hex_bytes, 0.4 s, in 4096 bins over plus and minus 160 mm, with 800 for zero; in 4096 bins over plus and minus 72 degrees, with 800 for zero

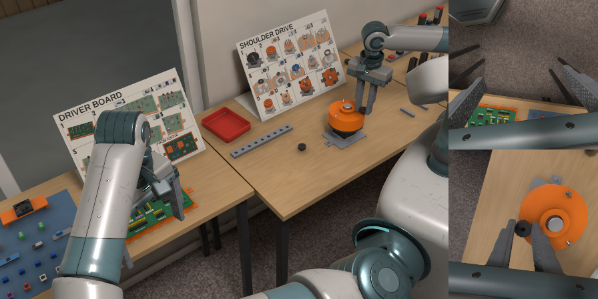R 387 911 1188, 0 100 0, -73 0 69, 27. L -190 688 534, 0 100 0, -64 0 -77, 128. Base. Camera 1046, -5 66 75, 100 8 0

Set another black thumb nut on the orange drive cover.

7F98008008028017FBACD800800800800800800000800800800
